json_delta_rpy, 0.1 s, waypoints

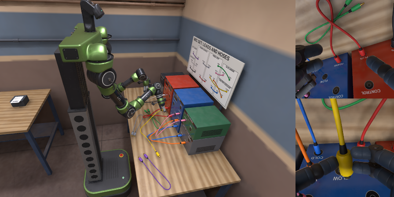R 556 29 180, 29 5 -95, -7 100 3, 14, tips 0 -16 128, 12 16 130, -12 16 130. L 461 225 259, 24 -14 -96, 50 87 0, 60, tips 0 39 137, 12 -38 138, -12 -38 138. Base. Camera 150 -1020 1061, 20 80 -56, 98 -21 4

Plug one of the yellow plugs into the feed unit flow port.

{"right": {"position": {"x": 52.3, "y": -5.0, "z": -49.4}, "rotation": {"roll": 1.1, "pitch": 6.1, "yaw": -3.5}, "grip": 0.01, "thumb": {"thumb_x": 0.0, "thumb_y": 5.6, "thumb_z": -2.6}, "index": {"index_x": 0.0, "index_y": -5.2, "index_z": -2.4}, "middle": {"middle_x": 0.0, "middle_y": -4.6, "middle_z": -2.3}}, "left": {"position": {"x": -0.2, "y": -0.8, "z": 0.2}, "rotation": {"roll": 0.0, "pitch": 0.2, "yaw": 0.4}, "grip": 0.47, "thumb": {"thumb_x": 0.0, "thumb_y": -0.6, "thumb_z": -0.5}, "index": {"index_x": 0.0, "index_y": 0.6, "index_z": -0.4}, "middle": {"middle_x": 0.0, "middle_y": 0.7, "middle_z": -0.4}}, "base": {"forward": 0.0, "left": 0.4, "turn_left": 0.0}}
